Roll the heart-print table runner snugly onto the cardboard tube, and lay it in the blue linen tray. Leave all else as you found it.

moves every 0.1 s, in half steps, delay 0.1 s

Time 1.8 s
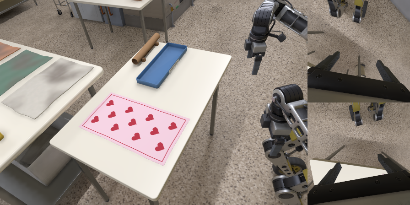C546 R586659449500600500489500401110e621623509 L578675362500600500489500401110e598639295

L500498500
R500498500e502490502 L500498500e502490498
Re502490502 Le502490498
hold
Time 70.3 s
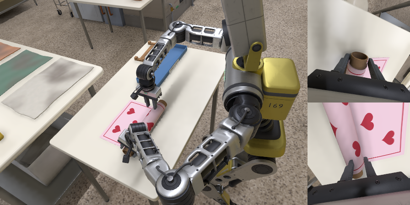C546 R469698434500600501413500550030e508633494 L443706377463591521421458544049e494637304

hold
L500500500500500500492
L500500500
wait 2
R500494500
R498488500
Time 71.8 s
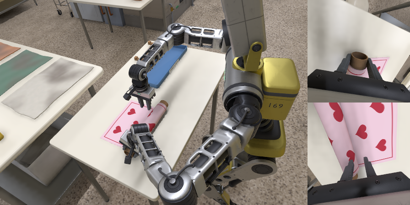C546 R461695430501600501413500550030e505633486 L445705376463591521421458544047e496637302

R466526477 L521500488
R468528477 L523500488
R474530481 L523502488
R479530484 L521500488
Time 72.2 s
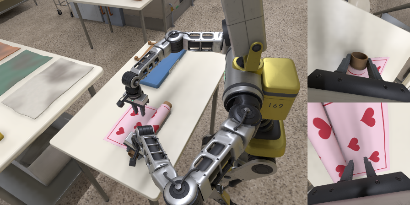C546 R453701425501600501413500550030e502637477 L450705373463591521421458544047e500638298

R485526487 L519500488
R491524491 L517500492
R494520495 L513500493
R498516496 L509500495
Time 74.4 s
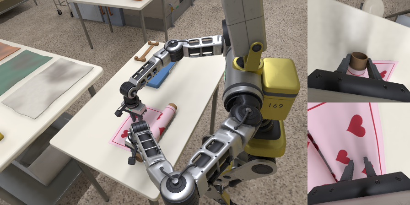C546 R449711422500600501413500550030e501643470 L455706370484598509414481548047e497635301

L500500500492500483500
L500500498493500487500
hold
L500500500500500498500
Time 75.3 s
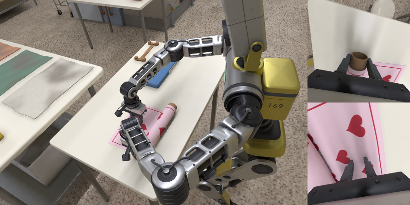C546 R450711422500600501413500550030e501643470 L456706370498600502413498549047e491634307

L500500500488500477500
L500502500486500475500
L502502498486500475500
L502500498486500475500e476498542
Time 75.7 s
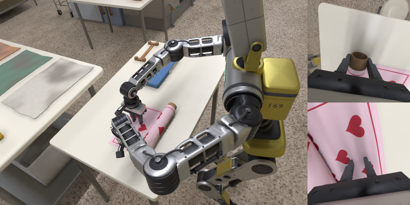C546 R449711422500600501413500550030e501643470 L456706370516598492414517548047e486634314

Re500496500 L502500500488500475500
L502500500490500481500
L502500500493500487500
L500500500497500492500
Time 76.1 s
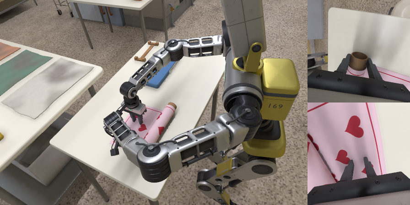C546 R450711422500600501413500550030e501642470 L456706370531594484418535546047e481634323

hold
hold
hold
L500498500503500506500
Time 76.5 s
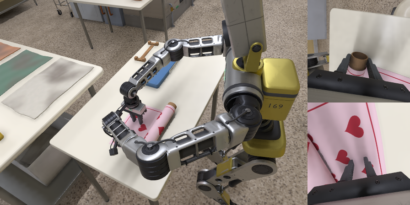C546 R450711422500600501413500550030e501642470 L456706370534593483419538545047e480635324

L500498500507500511500
R500502502 L498498500510500517500
R498502504 L498498502512500521500
L498500500514500525500
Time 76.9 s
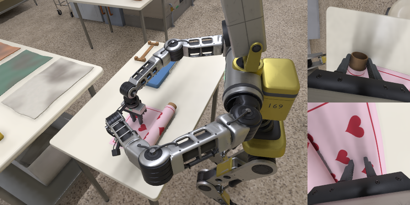C546 R449711422500600500413500549030e501642470 L456705370524596488416527547047e482634320

R499502506 L498500500516500526500
L498500500516500526500
R499502506 L500498502516500524500
R499502506 L500498502514502519500
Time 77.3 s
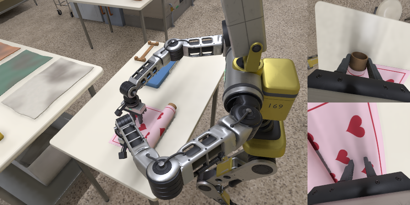C546 R449711423500600500413500550030e501642471 L456706370504600498413504549047e488634311

L500500500511502515500
L500502500507500509500
R500502502 L500502502504500504500e505494494
L500500502502500502500
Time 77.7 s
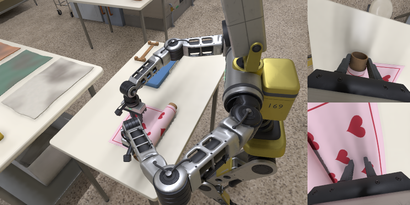C546 R449711424500600500413500550030e501642471 L456706370494600505413492549047e493634306

hold
hold
hold
R500492500
R502480500
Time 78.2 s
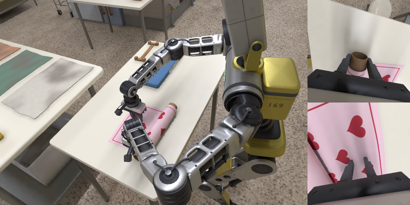C546 R449711424500600500413500550030e501642471 L456706370493600505413491549047e493633305

R504468500
R510462501 L500500500
R518458502
R526454500 L500500500
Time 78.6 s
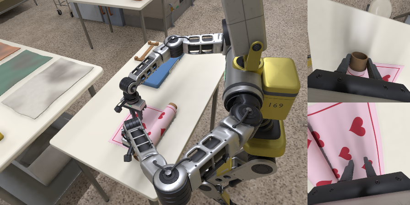C546 R450705424500600501413500550030e502638473 L456706370493600505413491549047e493633305

R536456497
R545462496
R551470495
R555476493
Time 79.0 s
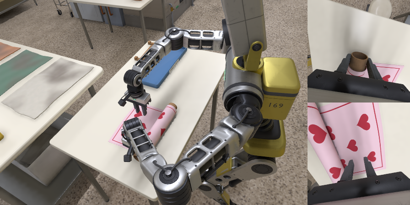C546 R458695424500600501413500550030e503632479 L455706370493600505413491549047e493633305

R559482494
R559486494
R559492492
R559496492
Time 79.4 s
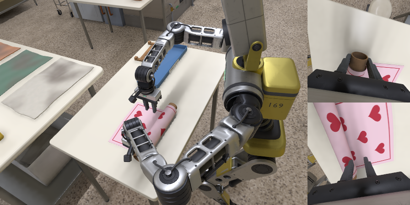C546 R470691422500600501413500550030e505629485 L456706370493600505413491549047e493634305

R559500492
R559504492
R557510491
R553516493
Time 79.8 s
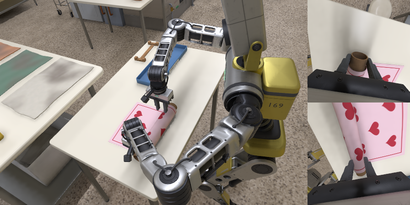C546 R484691420500600501413500550030e506627488 L456706370493600505413491549047e493634305

R543522494
R532524497
R520524498
R508522499
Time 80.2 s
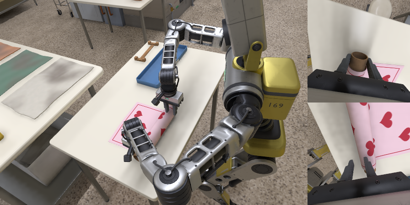C546 R493695419500600501413500550030e506629489 L456706370493600505413491549047e493633305

R502518500
R500512502
hold
R500502500
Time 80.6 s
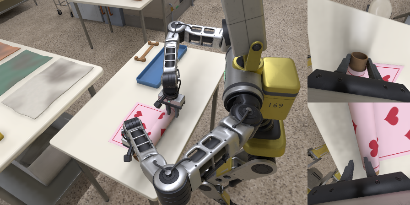C546 R494699419500600501413500550030e506631489 L455706370493600505413491549047e493633305

hold
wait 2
L500500500500500500514
L500500500500502500508
hold
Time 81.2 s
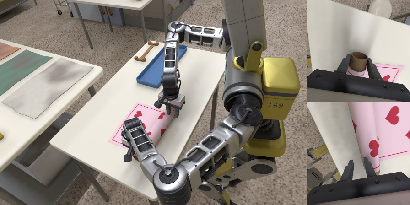C546 R494699419500600501413500550030e506631489 L455706370492600504413491548055e493633306

hold
L500500500500500500503
L500498500
L500490500498500500505
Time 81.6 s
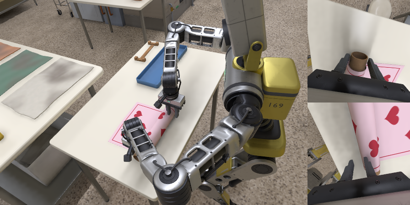C546 R494699419500600501413500550030e506631489 L455706370493600505413491549057e493633306

L500476500498500498500
R498500502 L502468500498500496500
R494498503 L500464500497500494500
R487498507 L502466504495500491494
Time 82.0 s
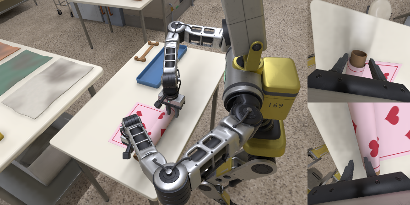C546 R494699419500600501413500550030e506631489 L456701370494600504413493549062e493632306

R483498508 L503470510495500491500
R481498510 L504476518497500494492
R479500514 L504484524
R477500514 L503492530500500500492
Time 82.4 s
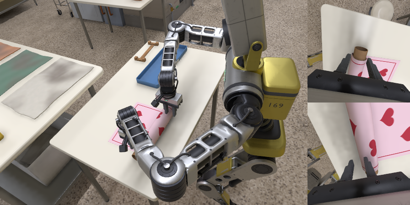C546 R491698421500600501413500550030e506631490 L456695372500600500413499549048e490629309

R477502514 L505496535
R477502514 L505498537500500500492
R476502516 L505500537e483490529
R477502514 L503502530
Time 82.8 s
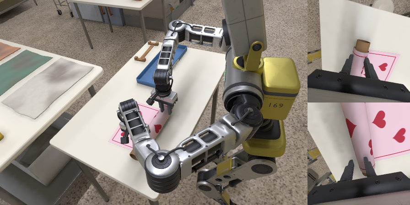C546 R486698424500600501413500550030e507631492 L457693379500600500413500549032e487629314

R477504514 L502502524
R477506514 L500504518
R476508516 L497504512
R476506516 L497502506500500500503
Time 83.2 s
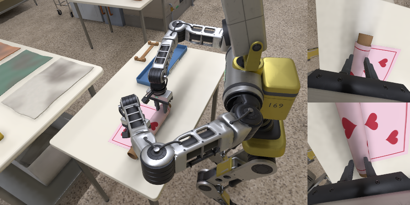C546 R480698427500600501413500550030e507632493 L458694385500600500413500549032e484628319

R477500514
R477496512 L500502500500500500495
R477494514
R477496514 L500504500
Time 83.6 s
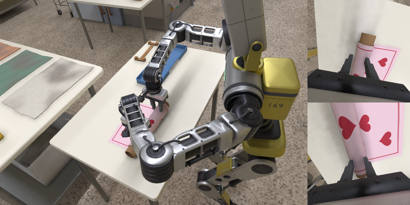C546 R475699430501600501413500550030e508632493 L457694386500600500413500549034e484628319

R475498514 L500504500
R477500512 L500506498
R479500510 L500506500
R483502508 L500508500
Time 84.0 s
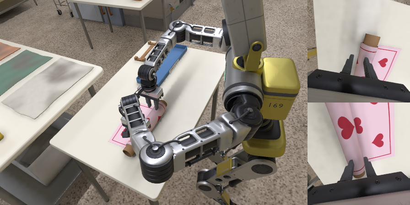C546 R470698433501600500413500550030e508633493 L457695386500600500413500549030e484628319

R487502507 L500510500
R491500505 L500510500
L498510502
L498510502
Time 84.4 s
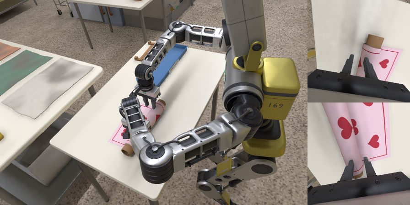C546 R467698435501600500413500550030e508633493 L457697386500600500413500549030e483629319

L498510500
L498508500
hold
hold
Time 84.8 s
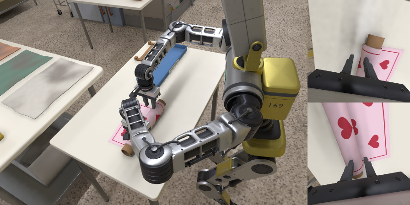C546 R467698435500600500413500550030e508633493 L457699386499600500413499549030e483630320

R500498502
R500492502
R500488502 L498502502
R498486502 L492500503
R498488500 L487500507
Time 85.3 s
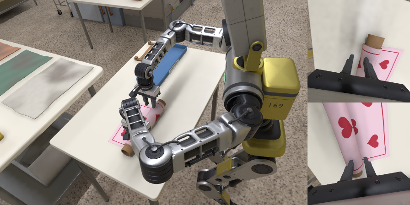C546 R467696435500600501413500550030e508632494 L457699386499600500413499549030e483630320

R500492500 L485500511
R500496500 L481500512
R498498500 L477500512
L477502514
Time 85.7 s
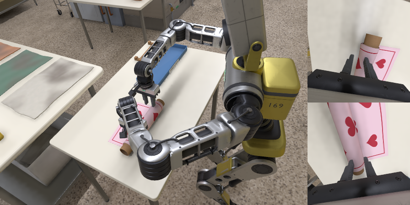C546 R467694435500600501413500550030e508631494 L453698388499600500413499549030e482630323

L477502514
L475502514
R498500500 L475502514
L475502514
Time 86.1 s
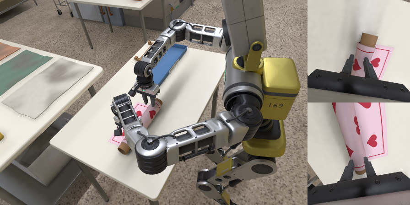C546 R467694435500600501413500550030e508631493 L448698391500600500413500549030e480630327

L475504514e492498525
R498500502 L474506516
L475506514
L477502514
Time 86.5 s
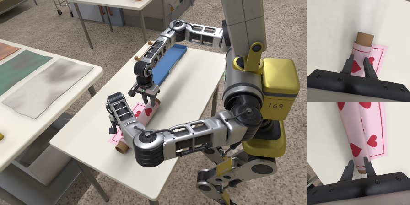C546 R467694435500600501413500549030e508631493 L442698394500600500413500549030e478631333

L477498514
L477496514
L475498514
R498504500 L475500514
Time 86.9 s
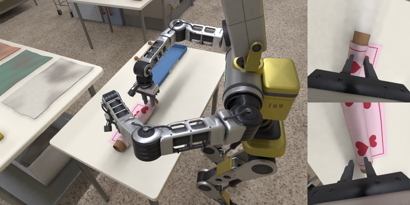C546 R466694435500600501413500550030e508631493 L437698397500600500413500549031e476631338

R498506500 L477502514
R500506500 L479502512
R500508500e502496502 L481502510
R500512502 L485502509
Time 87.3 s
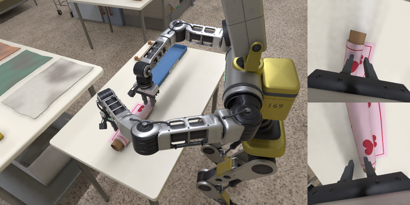C546 R466695435500600501413500550030e508632493 L432698400500600500413500549031e475632343

R500512502 L489502507
R500512500 L494504503
R500510498
R500508498
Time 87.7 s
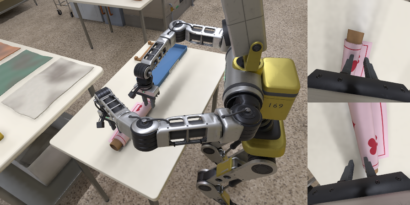C546 R466697436500600501413500550030e508632493 L429698401500600500413500549030e475633346

R498506500
hold
hold
R500504500 L500498500
L500492500
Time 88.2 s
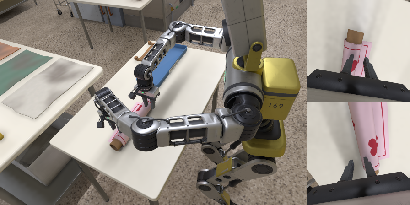C546 R466698435500600501413500550030e508633493 L429698401500600500413500549030e475633346

R498502504 L500486500
R491500505 L500482498500500500510
R487500509 L498482496
R483500510 L497484494500500500506
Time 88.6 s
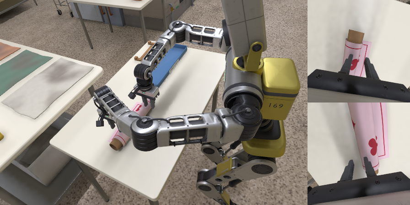C546 R465698436500600501413500550030e508633493 L429695401500600500413500549040e475632346

R479500512 L495482487
R477500512 L496478482500500500507
R475502514 L496476474e506482480
R474502516 L497478466500500500507
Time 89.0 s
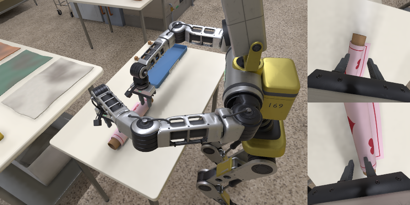C546 R461698438500600501413500550030e507633492 L429691399500600500413500549053e475630344

R474502516 L496480459
R474504516 L494482457500500500506
R476506516 L494482455
R477508514 L496484453500500500507
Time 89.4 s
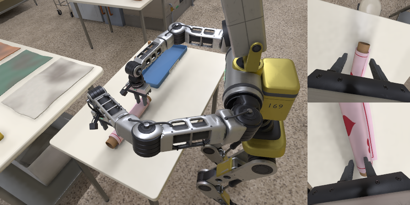C546 R455698442500600500413500550030e507634491 L428686390499600500413499549066e477627337

R477508514 L497486451
R476508516 L497488451500500498507
R477504514 L497488451e513490469
R477498514 L497488451500500500506
